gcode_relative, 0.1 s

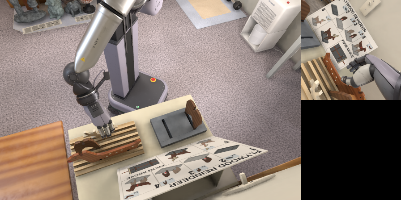R 208 -622 185, 5 -5 -100, 85 -52 7, 24, tips 13 21 105, 18 57 106, 3 58 105, -10 58 102. Base. Camera 427 -809 794, -19 48 -85, 91 42 4

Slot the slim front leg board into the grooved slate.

G91 G1 X-14.8 Y-14.3 Z-2.2 A0.1 B-0.4 C-2.7 S24.6
